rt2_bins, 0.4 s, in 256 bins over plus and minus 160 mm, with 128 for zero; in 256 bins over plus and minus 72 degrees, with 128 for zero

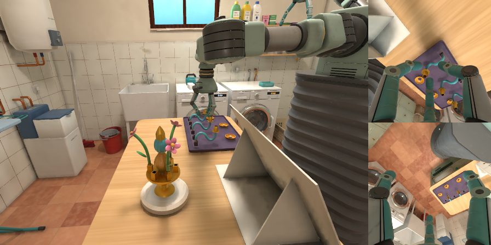R 362 -125 570, 0 0 -100, 0 100 0, 142, tips 0 -82 147, 71 41 147, -71 41 147. L 337 458 196, -3 2 -100, 52 85 0, 38, tips 0 28 145, 23 -13 145, -23 -13 145. Base. Camera -266 885 452, 82 -44 -38, -48 -88 -2

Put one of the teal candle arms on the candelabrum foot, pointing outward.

0 128 128 128 128 128 128 0 128 128 128 128 128 128 128 128 128 139 85 106 129 125 136 172 128 130 129 131 126 129 125 127 130 128 128 128
